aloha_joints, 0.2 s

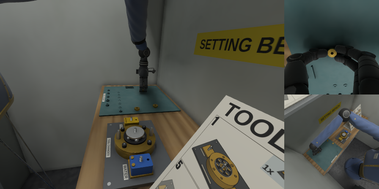R joints 112 2 -127 80 -58 27 -76, 856 95 15, 0 0 -100, -44 -90 0, 19, tips 0 -22 159, 15 18 160, -15 19 161. Torso joints 617. Camera 394 -649 328, 49 79 -37, 86 -51 5
[1.951, 0.029, -2.215, 1.388, -1.008, 0.476, -1.318, 0.12, 0.000, -0.022, 0.159, 0.015, 0.018, 0.160, -0.015, 0.019, 0.161, 0.617]

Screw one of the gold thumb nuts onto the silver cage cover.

[1.951, 0.029, -2.215, 1.387, -1.008, 0.476, -1.318, 0.12, 0.000, -0.022, 0.158, 0.015, 0.018, 0.159, -0.015, 0.018, 0.159, 0.617]
